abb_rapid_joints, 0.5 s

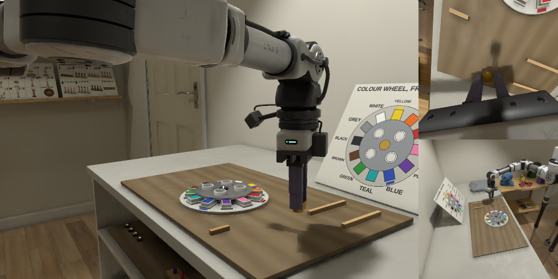R joints 81 89 -96 105 87 -84 -103, 673 -232 80, 0 0 -100, 79 61 0, 25. Torso joints 654. Base. Camera 285 -664 273, 45 88 -15, 89 -46 -3
MoveAbsJ [80.7,88.6,-96.3,105.2,86.8,-84.2,-102.6], vmax, fine, tool0;
g_MoveTo 24.7;
Set_torso [653.7];
Set_base [0.0,0.0,0.0];

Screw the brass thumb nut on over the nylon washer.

MoveAbsJ [71.5,89.4,-96.8,115.4,86.2,-84.1,-133.2], vmax, fine, tool0;
g_MoveTo 0.0;
Set_base [-0.2,0.0,0.0];
